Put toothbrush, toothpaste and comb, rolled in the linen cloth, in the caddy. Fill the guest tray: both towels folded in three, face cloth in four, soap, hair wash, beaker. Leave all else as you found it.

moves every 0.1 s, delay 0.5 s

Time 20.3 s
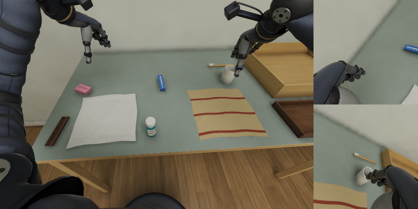C549 R569563360500600500529500596096t515488623i521606624m504606625r487607622l472604602e616545284 L449558368499600500472500404096t515512623i521394624m504394625r487393622l472396602e393566315 E518549

hold
E490499
E466498
E433495
E401493
E378491
E371491
E380492
E404493
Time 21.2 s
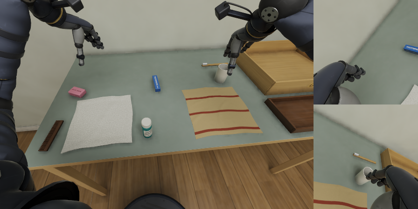C548 R554563367500600500517500598096t515488623i521606624m504606625r487607622l472604602e610545297 L433558361499600500483500401096t515512623i521394624m504394625r487393622l472396602e384566302 E511549

E440496
hold
hold
hold
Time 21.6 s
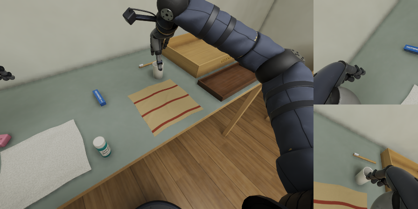C546 R482564375500600500466500594096t515488623i521606624m504606625r487607622l472604602e565546342 L380559309499600500535500406096t515512623i521394624m504394625r487393622l472396602e368566233 E481547

hold
hold
hold
E498499
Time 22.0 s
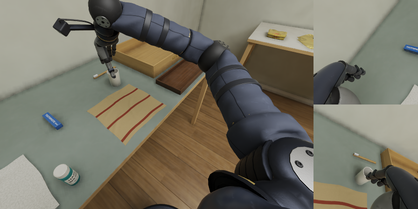C545 R454564367500600500447500585096t515488623i521606624m504606625r487607622l472604602e542546352 L368559282499600500554500416096t515512623i521394624m504394625r487393622l472396602e371567205 E469546

E484494
E456483
E422471
E392460
E376454
E377454
E395460
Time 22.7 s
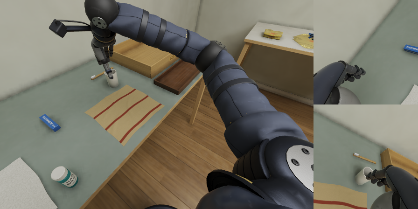C545 R449564365500600500444500583096t515488623i521606624m504606625r487607622l472604602e538546353 L366559277499600500557500418096t515512623i521394624m504394625r487393622l472396602e372567200 E467545

E428473
hold
hold
hold
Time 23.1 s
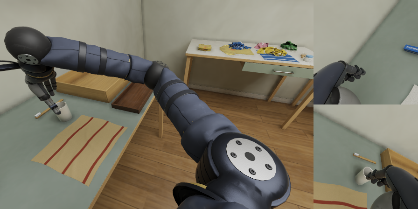C535 R398567327500600500414500551096t515488623i521606624m504606625r487607622l472604602e483549355 L362562212500600500587500450096t515512623i521394624m504394625r487393622l472396602e400569145 E441536

hold
hold
hold
hold
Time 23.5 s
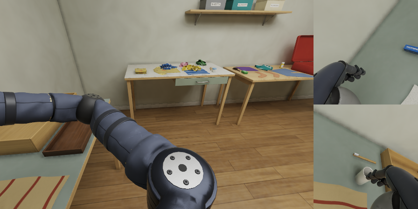C528 R375569290500600500402500522096t515488623i521606624m504606625r487607622l472604602e447551342 L375564169500600499598500479096t515512623i521394624m504394625r487393622l472396602e432571118 E423529

E505499
E519499
E539499
E563499
E587499
E610498
E630498
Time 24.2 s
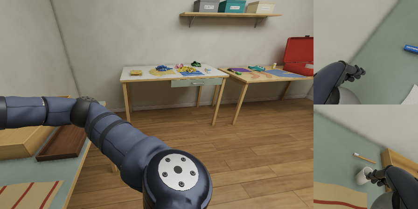C528 R374569289500600500402500521096t515488623i521606624m504606625r487607622l472604602e447551342 L375564168500600499598500479096t515512623i521394624m504394625r487393622l472396602e432571117 E423529

E648497
E662497
E672497
E679497
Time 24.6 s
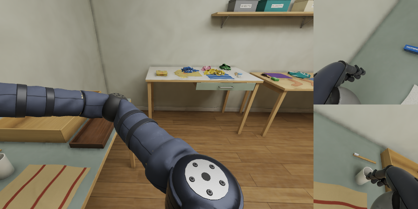C528 R396569323500600500412500548096t515488623i521606624m504606625r487607622l472604602e480551353 L362564207500600500588500452096t515512623i521394624m504394625r487393622l472396602e403572142 E439528

E683497
E682497
E677497
E668497
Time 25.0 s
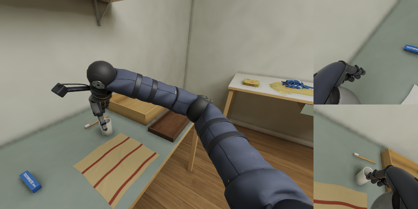C527 R472569369500600500459500591096t515488623i521606624m504606625r487607622l472604602e557551342 L375564296499600500542500409096t515512623i521394624m504394625r487393622l472396602e368572219 E476528

E656497
E641497
E622498
E600498
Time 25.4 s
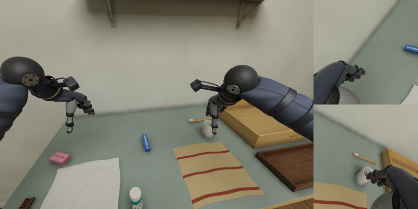C527 R566569357500600500526500596096t515488623i521606624m504606625r487607622l472604602e615551282 L445564362499600500474500403096t515512623i521394624m504394625r487393622l472396602e391572308 E516527

E577499
E552499
hold
hold
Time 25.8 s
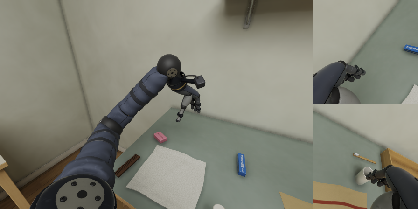C526 R635569277500600500586500551096t515488623i521606624m504606625r487607622l472604602e618551190 L552565365500600501414500449096t515512623i521394624m504394625r487393622l472396602e475572364 E560526

hold
hold
hold
hold
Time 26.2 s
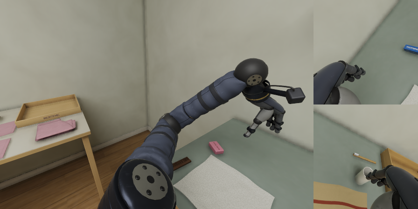C525 R643570232500600500598500520096t515488623i521606624m504606625r487607622l472604602e598552154 L593565342500600501402500479096t515512623i521394624m504394625r487393622l472396602e519572365 E579526

hold
E495501
E477507
E447517
E413528
E383537
E363543
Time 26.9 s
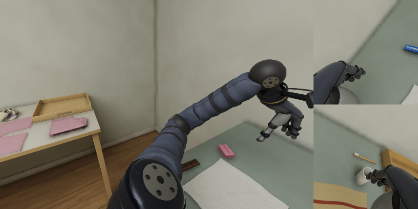C525 R642570228500600500598500518096t515488623i521606624m504606625r487607622l472604602e596552152 L595565340500600501402500481096t515512623i521394624m504394625r487393622l472396602e523572365 E580526

E356546
E362544
E380538
E410529
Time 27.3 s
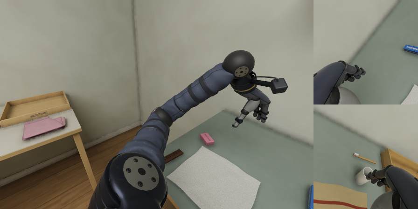C529 R641568254500600500594500535096t515488623i521606624m504606625r487607622l472604602e609551171 L574564355500600501407500464096t515512623i521394624m504394625r487393622l472396602e498571367 E570529

E446517
hold
hold
hold
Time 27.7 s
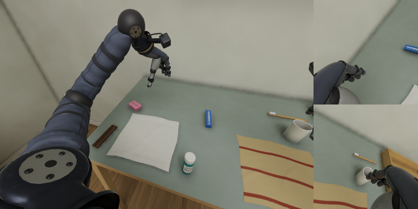C539 R604565331500600500557500582096t515488623i521606624m504606625r487607622l472604602e625547244 L492561376500600500443500418096t515512623i521394624m504394625r487393622l472396602e423568343 E536540

hold
hold
hold
hold
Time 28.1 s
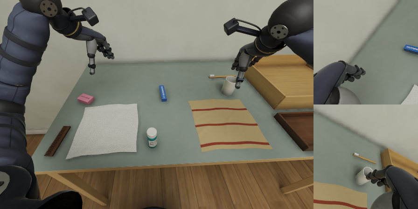C545 R569564359500600500529500596096t515488623i521606624m504606625r487607622l472604602e616546283 L449559368499600500472500404096t515512623i521394624m504394625r487393622l472396602e393567314 E518546

B500500495
B500500487
B500500477
R502500499 L502500500 B500500468
B500500459
B500500451
L501499500 B500500444
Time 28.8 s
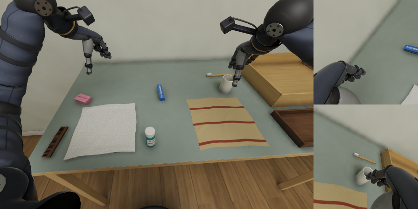C545 R569564359500600500528500596096t515488623i521606624m504606625r487607622l472604602e616546283 L448559367500600500472500404096t515512623i521394624m504394625r487393622l472396602e393567314 E517546

R501500499 B500500438
B500500432
B500500427
L501500499 B500500423
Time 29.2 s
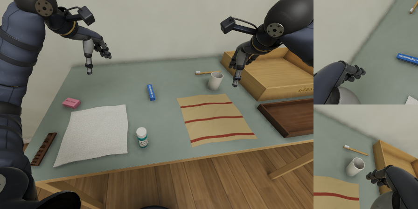C545 R569564359500600500528500596096t515488623i521606624m504606625r487607622l472604602e617546281 L448559367500600500472500404096t515512623i521394624m504394625r487393622l472396602e395567316 E517546

R501500500 B500500421
B500500419
L501499500 B500500418
R500499499 B500500418
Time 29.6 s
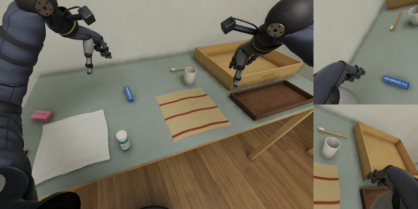C545 R569564359500600500528500596096t515488623i521606624m504606625r487607622l472604602e618546280 L448559367500600500472500404096t515512623i521394624m504394625r487393622l472396602e396567317 E517546

B500500420
B500500423
L499500499 B500500427
B500500431
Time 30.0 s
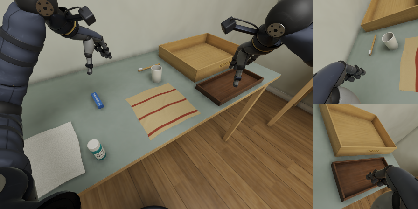C545 R569564359500600500528500596096t515488623i521606624m504606625r487607622l472604602e618546279 L449559367499600500472500404096t515512623i521394624m504394625r487393622l472396602e396567317 E517546

R499500500 B500500437
B500500443
B500500451
B500500459
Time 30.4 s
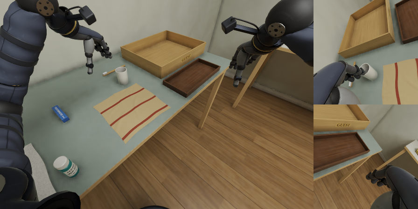C545 R569564359500600500528500596096t515488623i521606624m504606625r487607622l472604602e618546280 L449559368499600500472500404096t515512623i521394624m504394625r487393622l472396602e395567317 E517546

R499500500 L498500500 B500500468
B500500476
B500500486
R498499501 L498500499 B501500495
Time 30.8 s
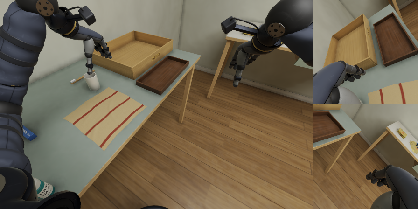C545 R569564359500600500528500596096t515488623i521606624m504606625r487607622l472604602e617546281 L449559367499600500472500404096t515512623i521394624m504394625r487393622l472396602e394567316 E517546

B508500500
L499500500 B520500500
R501502502 B533500500
B544500500
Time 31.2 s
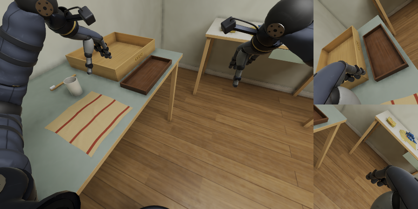C545 R569564359500600500528500596096t515488623i521606624m504606625r487607622l472604602e616546283 L448559368499600500472500404096t515512623i521394624m504394625r487393622l472396602e393567314 E517546

B553500500
B559500500
B562500500
B563500500
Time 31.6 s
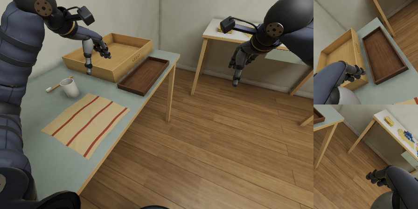C545 R569563360500600500528500596096t515488623i521606624m504606625r487607622l472604602e616546285 L448559368500600501472501404096t515512623i521394624m504394625r487393622l472396602e393567315 E517546

B561500500
B556500500
B548500500
B537500500
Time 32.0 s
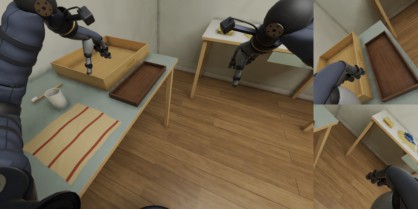C545 R569564359500600500528500596096t515488623i521606624m504606625r487607622l472604602e617546287 L448559367499600500472500404096t515512623i521394624m504394625r487393622l472396602e394567317 E517546

B524500500
B511500500
hold
hold
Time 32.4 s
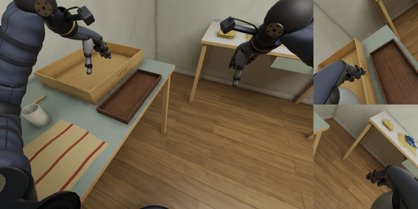C545 R569564359500600500528500596096t515488623i521606624m504606625r487607622l472604602e616546285 L448559367499600500472500404096t515512623i521394624m504394625r487393622l472396602e393567315 E517546

hold
hold
hold
E490498
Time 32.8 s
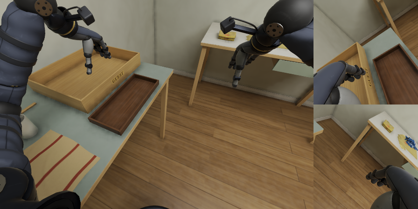C545 R569564359500600499528501596096t515488623i521606624m504606625r487607622l472604602e615546283 L448559367499600500472500404096t515512623i521394624m504394625r487393622l472396602e392567313 E517546

E470492
E443484
E414476
E386468
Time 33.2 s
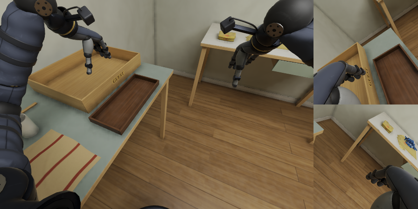C545 R569564359500600500528500596096t515488623i521606624m504606625r487607622l472604602e616546283 L448559367499600500472500404096t515512623i521394624m504394625r487393622l472396602e393567314 E517546

E363462
E346457
E336455
E333454
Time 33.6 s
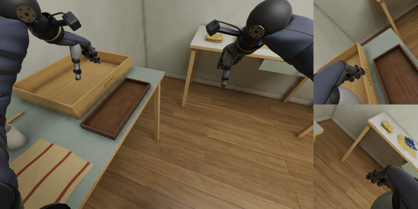C543 R550564367500600500514500599096t515488623i521606624m504606625r487607622l472604602e608546299 L429560357499600500487500401096t515512623i521394624m504394625r487393622l472396602e382567296 E509543

E337455
E348458
E366463
E390469
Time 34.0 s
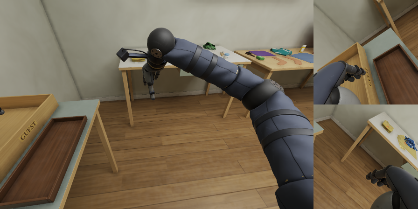C534 R469567369500600500457500590096t515488623i521606624m504606625r487607622l472604602e554549345 L374562294499600500544500410096t515512623i521394624m504394625r487393622l472396602e369570217 E475534

E418477
E450486
hold
hold
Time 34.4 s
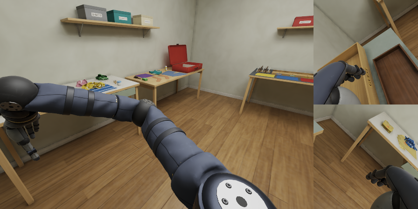C523 R389570314500600500409500542096t515488623i521606624m504606625r487607622l472604602e471552350 L364566196500600499591500459096t515512623i521394624m504394625r487393622l472396602e410573134 E435523

hold
hold
hold
hold
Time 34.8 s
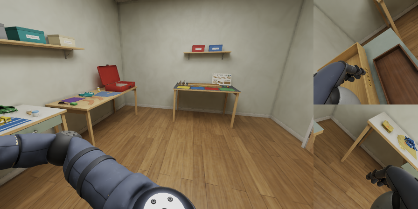C517 R368572271500600500400500508096t515488623i521606624m504606625r487607622l472604602e433554332 L384567151500600499600500492096t515512623i521394624m504394625r487393622l472396602e448575107 E415517

hold
E507500
E521500
E541500
E564500
E587500
E608500
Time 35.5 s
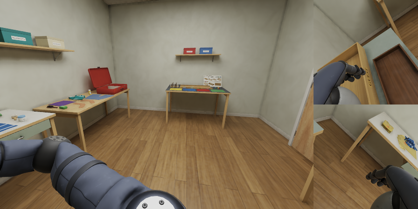C517 R367572268500600500400500507096t515488623i521606624m504606625r487607622l472604602e431554331 L386568149500600499600500494096t515512623i521394624m504394625r487393622l472396602e450575106 E414517

E627500
E644500
E659500
E670500
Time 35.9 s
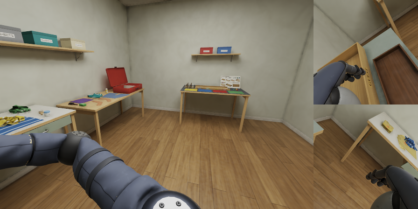C517 R377572293500600500403500525096t515488623i521606624m504606625r487607622l472604602e451554343 L373568172500600499597500476096t515512623i521394624m504394625r487393622l472396602e428575118 E425517

E679500
E684500
E685500
E683500
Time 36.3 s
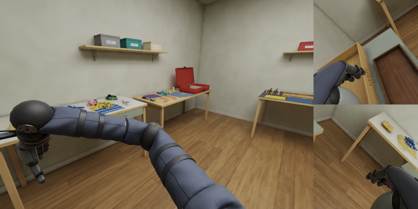C517 R428572350500600500431500572096t515488623i521606624m504606625r487607622l472604602e518554353 L361568249499600500569500428096t515512623i521394624m504394625r487393622l472396602e380575174 E457517

E678500
E669500
E657500
E643500
